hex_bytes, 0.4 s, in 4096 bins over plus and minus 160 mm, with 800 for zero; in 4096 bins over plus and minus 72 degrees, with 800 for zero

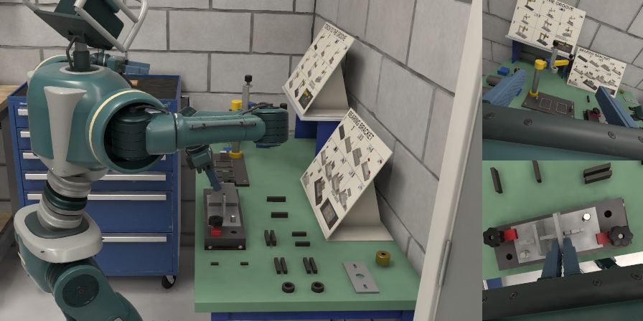R -44 631 1420, 42 91 3, 7 0 -100, 5. L -302 393 1818, 99 12 11, 12 -8 -99, 110. Base. Camera 750, 1 36 93, 100 -4 0

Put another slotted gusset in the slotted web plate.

7C6803878800800800FF3800800800800800800000800800800
